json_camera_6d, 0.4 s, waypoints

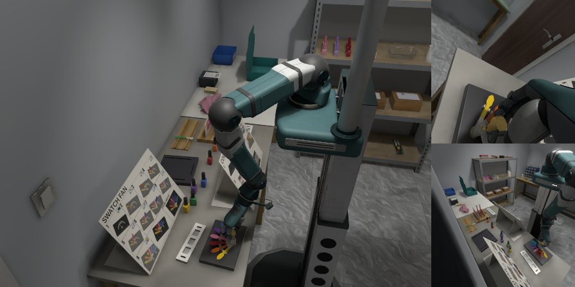R 65 342 1370, -4 75 66, -75 41 -51, 20, tips 15 29 124, 24 64 125, 6 64 125. Base. Camera 1193, -3 -80 -60
{"arm": {"position": [0.065, 0.342, 1.370], "rotation": [0.657, 0.521, -0.545, -0.752, 0.414, -0.512], "gripper": 0.020, "thumb": [0.015, 0.029, 0.124], "index": [0.024, 0.064, 0.125], "middle": [0.006, 0.064, 0.125]}, "base": [0.000, 0.000, 0.000]}

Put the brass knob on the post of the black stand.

{"arm": {"position": [0.071, 0.349, 1.373], "rotation": [0.663, 0.511, -0.546, -0.748, 0.420, -0.514], "gripper": 0.004, "thumb": [0.017, 0.048, 0.118], "index": [0.022, 0.055, 0.122], "middle": [0.006, 0.053, 0.121]}, "base": [0.000, 0.000, 0.000]}
